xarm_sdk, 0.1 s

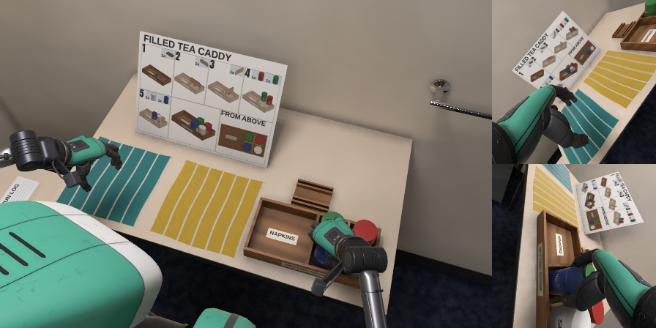R 432 -334 80, 20 -16 -97, 61 79 0, 51, tips 16 12 124, 24 79 125, 6 78 125, -10 43 56, -22 42 51. L 410 220 183, 1 0 -100, -93 38 0, 70, tips 15 -4 125, 24 -89 125, 6 -89 126, -10 -41 66, -22 -39 60. Base. Camera -45 -282 1072, 54 17 -82, 30 -95 0
right.set_servo_cartesian([431.6, -334.3, 80.1, 179.9, 14.9, 142.0])
right.set_gripper_position(454)
right.move_thumb(15.7, 12.2, 124.4)
right.move_index(23.5, 78.7, 125.3)
right.move_middle(6.5, 78.4, 125.1)
right.move_ring(-10.2, 42.6, 55.8)
right.move_little(-21.8, 41.8, 51.2)
left.set_servo_cartesian([410.1, 220.0, 183.0, -179.7, 0.2, -112.1])
left.set_gripper_position(617)
left.move_thumb(15.2, -4.2, 124.6)
left.move_index(24.0, -88.8, 125.4)
left.move_middle(6.1, -89.0, 125.5)
left.move_ring(-10.2, -40.6, 65.9)
left.move_little(-21.5, -39.2, 59.9)
base.move(0.0, 0.0, 0.0)

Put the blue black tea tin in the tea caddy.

right.set_servo_cartesian([431.8, -334.4, 79.8, 179.8, 14.9, 142.0])
right.set_gripper_position(325)
right.move_thumb(15.7, 21.7, 123.9)
right.move_index(23.5, 74.2, 125.3)
right.move_middle(6.5, 73.9, 124.6)
right.move_ring(-10.4, 42.9, 55.4)
right.move_little(-21.3, 41.3, 51.6)
left.set_servo_cartesian([410.2, 220.1, 183.0, -179.7, 0.2, -112.1])
left.set_gripper_position(616)
left.move_thumb(15.2, -3.8, 124.7)
left.move_index(23.9, -88.5, 125.3)
left.move_middle(6.0, -89.2, 125.5)
left.move_ring(-10.2, -40.6, 65.3)
left.move_little(-21.3, -39.3, 60.0)
base.move(-0.1, 0.1, 0.0)
